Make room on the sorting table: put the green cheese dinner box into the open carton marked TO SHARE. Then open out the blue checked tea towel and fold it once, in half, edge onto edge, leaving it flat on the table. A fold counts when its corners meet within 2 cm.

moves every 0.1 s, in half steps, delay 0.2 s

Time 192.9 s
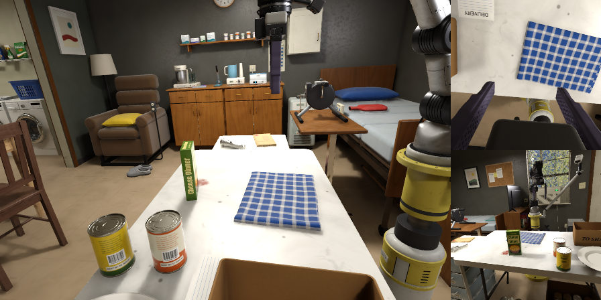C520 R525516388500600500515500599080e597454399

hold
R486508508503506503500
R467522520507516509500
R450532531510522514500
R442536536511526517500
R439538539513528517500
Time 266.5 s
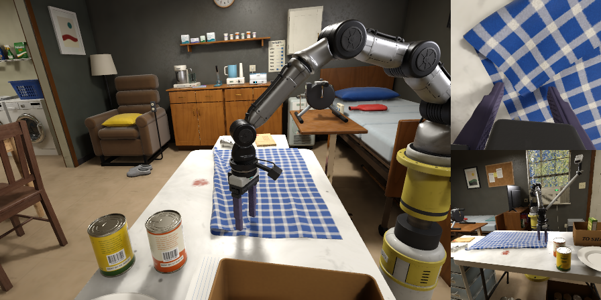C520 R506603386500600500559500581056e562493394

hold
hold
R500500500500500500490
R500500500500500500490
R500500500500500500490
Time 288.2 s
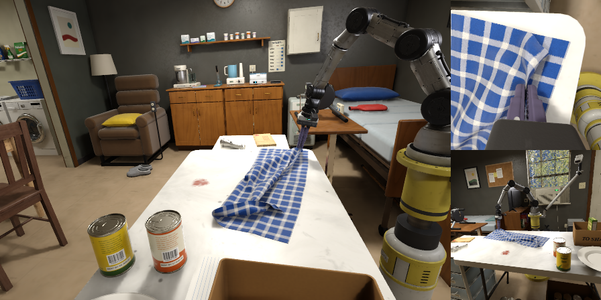C520 R577595506480598505596520483002e610475465

hold
R498512495
R496522492
R492522486499500502500
R489518483
R488516481
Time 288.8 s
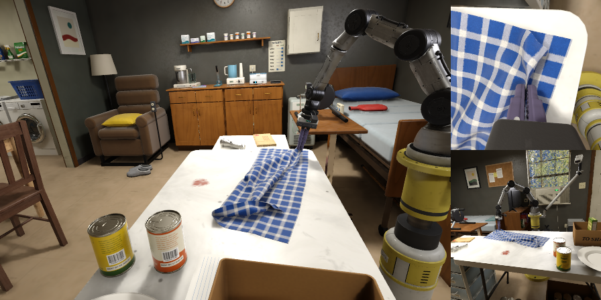C520 R577598505480598505596520483002e609477465

R490514481
R493508489
R497502497
hold
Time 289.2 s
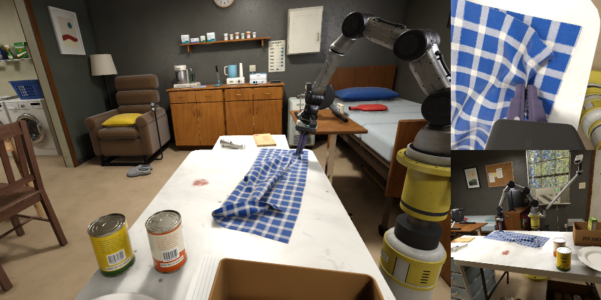C520 R574601501480598505596521483002e607478465

hold
R500500500500500500526
hold
hold
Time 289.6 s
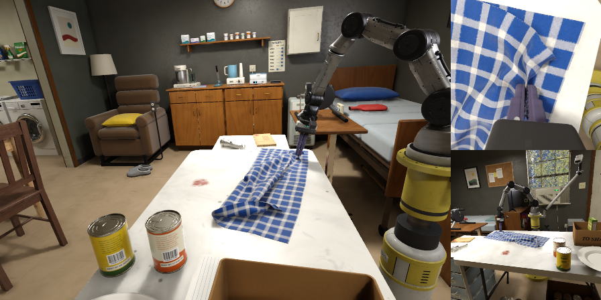C520 R574601501480598505596521483006e607478465

hold
R500496500500500500510
R498472499
R498446495500500500506
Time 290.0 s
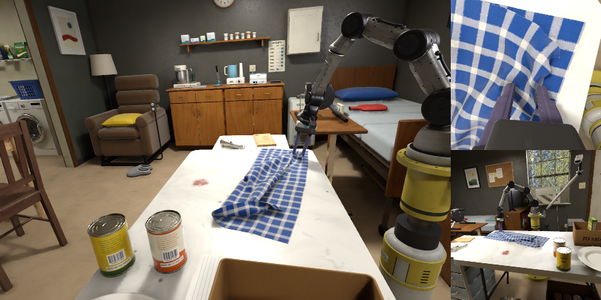C520 R574601501480598505596521483039e607478465

R489438477501492498500
R482446457500482494500
R470462436499474491500
R463478420500468489500
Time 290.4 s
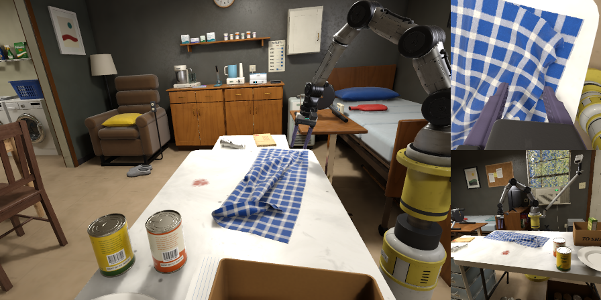C520 R572589496481598504598519489045e608469457

R460484413502464488500
R460484411502464490503
R460484411500464489500
R462488412500464489500
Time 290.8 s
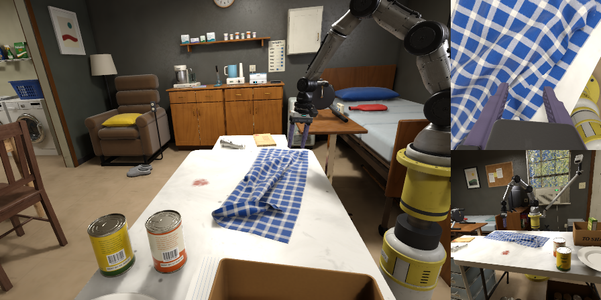C520 R564585478489599501598511515045e602465445

R462490413502464490500
R460494413502464490504
R460496411499464491500
R459500408498466493500
